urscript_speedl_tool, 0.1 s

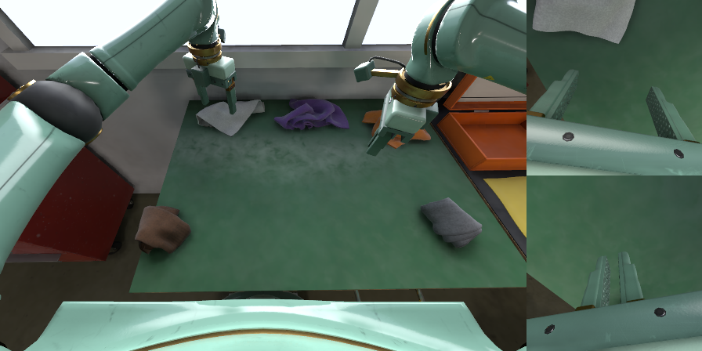R 237 309 272, 0 100 0, 42 0 91, 12. L -123 334 448, 0 100 0, 89 -1 -45, 80. Base. Head 0 57. Camera 1280, 0 84 54, 100 0 0

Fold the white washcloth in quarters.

speedl(in_tool([0.000, 0.000, 0.000, 0.00, 0.00, 0.00]), a=5) # right
rq_move(228) # right
speedl(in_tool([0.035, -0.016, 0.068, -0.02, 0.08, 0.10]), a=5) # left
rq_move(86) # left
set_base([0.000, 0.000, 0.00])
set_head([0.00, 0.00])
